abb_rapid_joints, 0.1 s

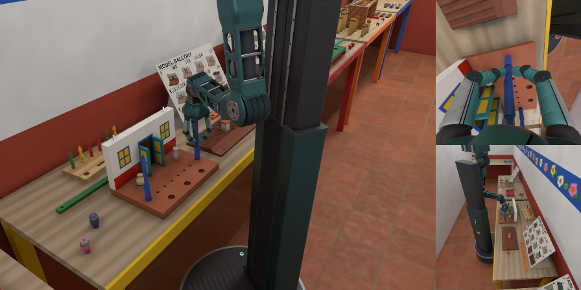R joints 80 -21 112 -12 -53 -160, 103 -237 122, 0 1 -100, 10 99 1, 13, tips 0 -14 152, 13 8 152, -13 7 152. Torso joints 842. Base. Camera 424 821 774, -30 -79 -53, -94 35 0
MoveAbsJ [80.0,-21.1,111.9,-12.3,-53.3,-160.2], vmax, fine, tool0;
g_MoveTo 12.9;
Set_thumb [0.0,-14.0,152.2];
Set_index [13.3,7.7,151.9];
Set_middle [-12.8,7.4,152.4];
Set_torso [842.2];
Set_base [0.0,0.0,0.0];

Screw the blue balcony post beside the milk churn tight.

g_MoveTo 6.5;
Set_thumb [0.0,-10.0,152.2];
Set_index [11.0,6.1,152.0];
Set_middle [-10.8,6.4,152.4];
